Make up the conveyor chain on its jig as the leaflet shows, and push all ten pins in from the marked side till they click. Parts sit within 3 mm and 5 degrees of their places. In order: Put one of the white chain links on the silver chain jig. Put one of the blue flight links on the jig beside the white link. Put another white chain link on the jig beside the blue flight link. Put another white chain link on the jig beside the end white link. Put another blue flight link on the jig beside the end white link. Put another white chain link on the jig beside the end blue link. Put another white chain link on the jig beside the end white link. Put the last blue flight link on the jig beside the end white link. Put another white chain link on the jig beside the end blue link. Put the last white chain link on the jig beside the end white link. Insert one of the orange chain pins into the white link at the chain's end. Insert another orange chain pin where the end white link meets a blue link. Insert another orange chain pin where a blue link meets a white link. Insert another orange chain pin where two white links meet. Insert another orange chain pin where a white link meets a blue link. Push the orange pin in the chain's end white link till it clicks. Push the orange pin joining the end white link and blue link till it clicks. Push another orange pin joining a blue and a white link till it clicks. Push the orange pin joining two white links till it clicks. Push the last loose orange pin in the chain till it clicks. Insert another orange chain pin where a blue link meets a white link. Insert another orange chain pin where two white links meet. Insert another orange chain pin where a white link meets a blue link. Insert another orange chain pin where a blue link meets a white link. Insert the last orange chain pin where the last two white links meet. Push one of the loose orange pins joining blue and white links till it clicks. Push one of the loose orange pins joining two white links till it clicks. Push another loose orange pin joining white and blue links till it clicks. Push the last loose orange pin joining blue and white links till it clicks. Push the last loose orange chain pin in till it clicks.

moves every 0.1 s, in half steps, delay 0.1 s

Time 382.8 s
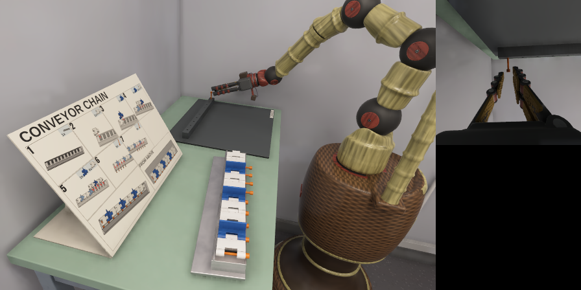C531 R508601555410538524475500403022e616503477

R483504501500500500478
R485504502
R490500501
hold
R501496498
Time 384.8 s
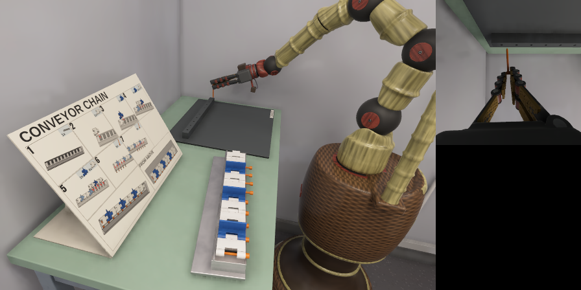C531 R506592549411542519482505402008e618497473

R540496386520456475500
R543498377525450470500
R545498371527446470500
R546500369529444471500
R547502372533440473500
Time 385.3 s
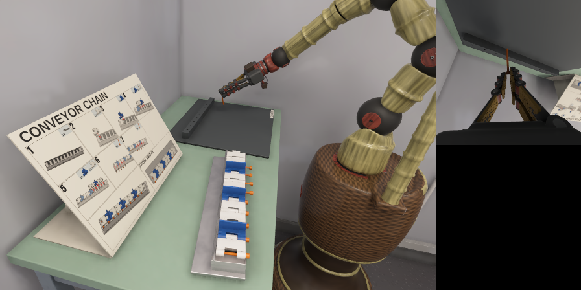C531 R515592521420560497522525406008e626488460

R548502373534438474500
R547502374536436475500
R547504374539434474500
R547504374541430478500
R547504374542426481500
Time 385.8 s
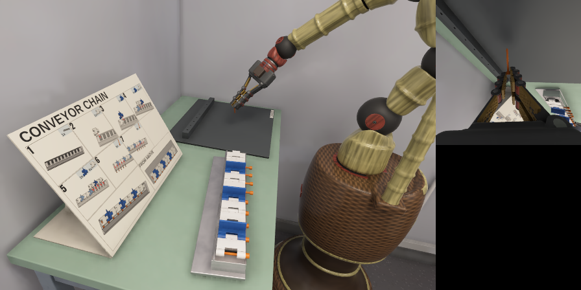C531 R527593489442580483571539442008e637482447

R549506375544422482500
R548508377546418486500
R548510377547414488500
R548508377546412493500
R546508381546410497500
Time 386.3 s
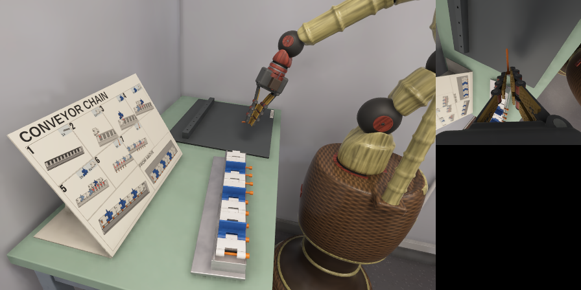C531 R538595457465593488591536518008e650480441

R543508386544410501500
R541510392538414502500
R539510400535418504500
R534510413529428506500
R528510426525438505500
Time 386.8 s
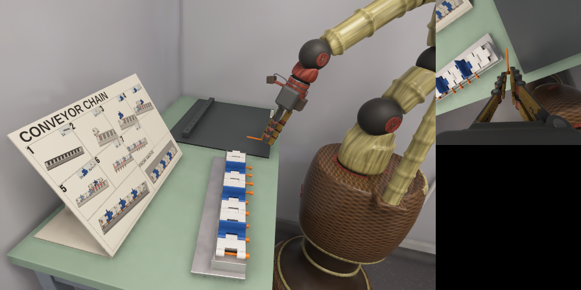C531 R549598426468595503544512589008e658481450

R516516442517452506500e481496512
R508524456513464505500e474496501
R499530471508476502500e470498491
R494532487504486500500e469502486
R492524498502494501500e475500487
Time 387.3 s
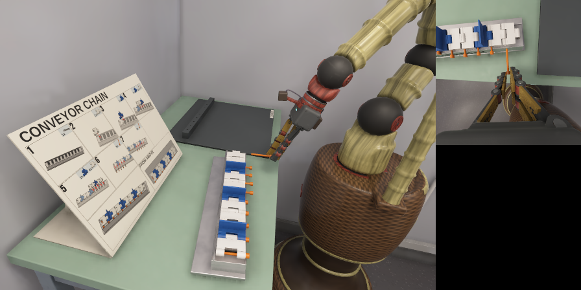C531 R551604414463593504513500599008e654481451

R495514501
hold
hold
hold
hold
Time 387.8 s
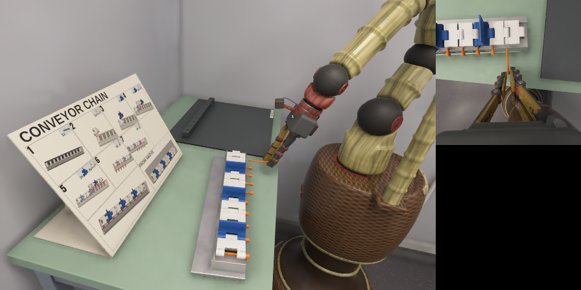C531 R550608414462592504510500600008e650481449

R502498501
hold
R503498502
R504498505
hold
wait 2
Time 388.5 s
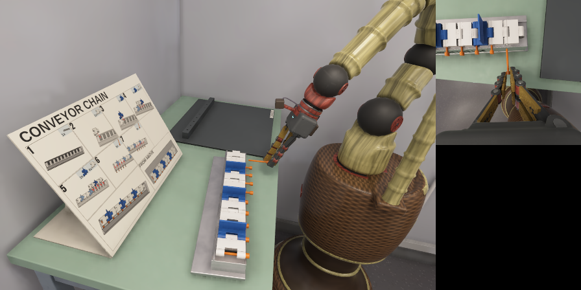C531 R550608414462592504510500599008e650481449

R497496501498500499500
R493496503499502497500
R493496503
hold
hold
R502496501
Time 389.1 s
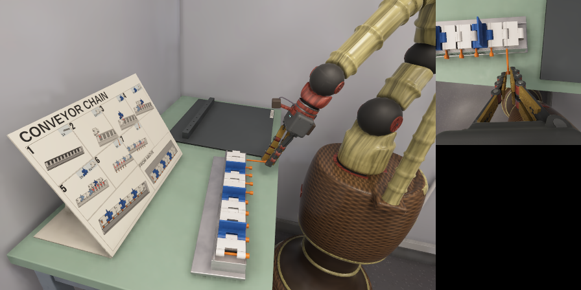C531 R549608414464593504511500599008e649480448

hold
hold
hold
R500498500
R497498501
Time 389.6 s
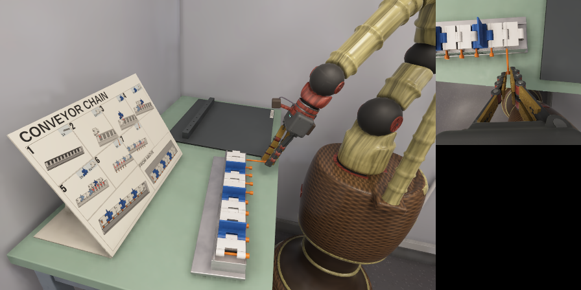C531 R548608414463593504511500599008e648480448

R495498501
R492496502
R492496502
R492498502
R492498502
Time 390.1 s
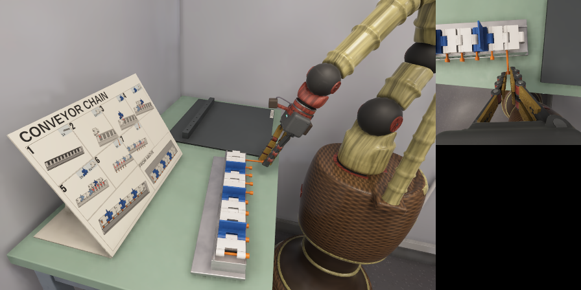C531 R546608414464593504511500599008e647480447

R492498502
R491496504
R489496503
R490496501
R490496501
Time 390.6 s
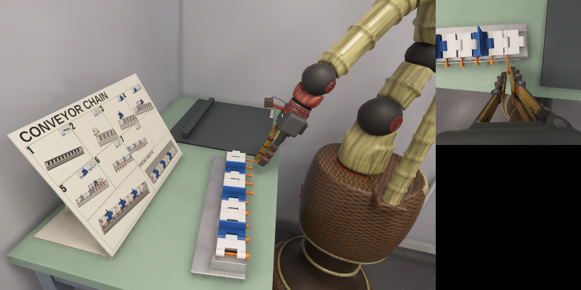C531 R543608415464593504511500599008e644480445

R492496502499500502500
R492498502
R492498502
R491496504
R491496504
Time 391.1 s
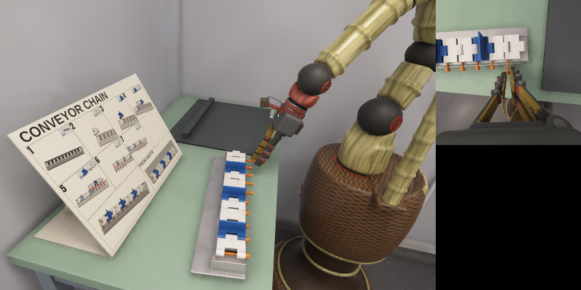C531 R540608415463593504511500599008e642480444

R492496502
R492496502
R493496503
R495498501
R495498501500500500515
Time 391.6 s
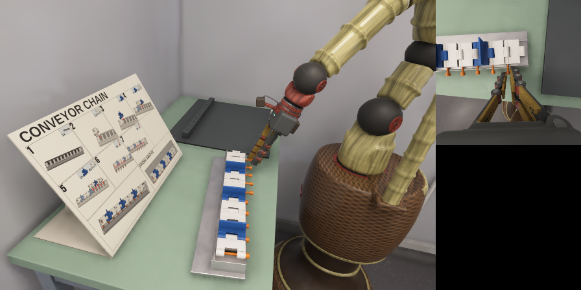C531 R537608415463593504511500599008e640480444

R497496501500500500514
hold
R503496502
hold
hold
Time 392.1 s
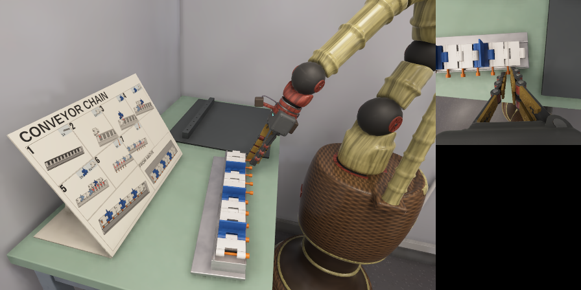C531 R537608415463593504511500599012e639480443

hold
hold
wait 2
R502486501
R502472501
R502452501500502500500
